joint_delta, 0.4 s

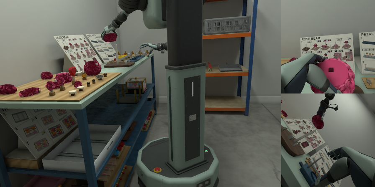R joints 54 20 80 17 -51 -54 -82, 640 -142 864, 47 64 -61, 24 57 78, 81, tips 13 -10 103, 18 89 104, 3 89 105, -11 90 102. L joints 134 -11 21 107 50 9 104, 590 180 1019, 65 -14 -75, -22 -98 0, 81, tips 13 21 98, 18 -90 104, 3 -87 106, -11 -86 104. Torso joints 764. Base. Camera -986 681 1026, 87 -40 -28, -44 -90 -7

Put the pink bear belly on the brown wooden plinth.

R502497508498523488484500t500500500 L442489577382576470447500t497494502i499509503m501508501r501502500 T502 B500500500
